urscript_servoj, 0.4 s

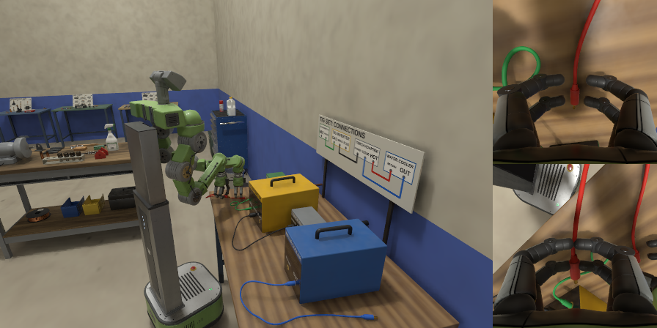R joints -23 -44 51 110 110 160 105, 292 -111 80, 0 0 -100, 89 45 0, 0, tips 19 -8 130, 18 6 130, -18 12 129, -18 -14 129. L joints -37 -3 60 40 40 -119 -51, 445 -79 23, 0 0 -100, 62 78 0, 28, tips 18 22 131, 18 -22 130, -18 -22 131, -18 22 131. Torso joints 743. Base. Camera -517 -1442 877, 57 75 -35, 79 -61 -2
servoj([-0.3929, -0.7640, 0.8869, 1.9191, 1.9159, 2.7860, 1.8413]) # right
rq_move(255) # right
set_thumb([0.019, -0.008, 0.130]) # right
set_index([0.018, 0.006, 0.130]) # right
set_middle([-0.018, 0.012, 0.129]) # right
set_ring([-0.018, -0.014, 0.129]) # right
servoj([-0.6477, -0.0603, 1.0433, 0.6956, 0.7014, -2.0702, -0.8926]) # left
rq_move(198) # left
set_thumb([0.018, 0.022, 0.131]) # left
set_index([0.018, -0.022, 0.130]) # left
set_middle([-0.018, -0.022, 0.131]) # left
set_ring([-0.018, 0.022, 0.131]) # left
set_torso([0.743])
set_base([0.000, 0.000, 0.0000])

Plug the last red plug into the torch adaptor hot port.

set_thumb([0.018, 0.011, 0.115]) # right
set_index([0.018, -0.022, 0.106]) # right
set_middle([-0.018, -0.014, 0.109]) # right
set_ring([-0.018, 0.014, 0.109]) # right
servoj([-0.6502, -0.0422, 0.9849, 0.6904, 0.6625, -2.0006, -0.9175]) # left
rq_move(212) # left
set_thumb([0.018, 0.018, 0.131]) # left
set_index([0.018, -0.017, 0.130]) # left
set_middle([-0.018, -0.017, 0.131]) # left
set_ring([-0.018, 0.017, 0.131]) # left
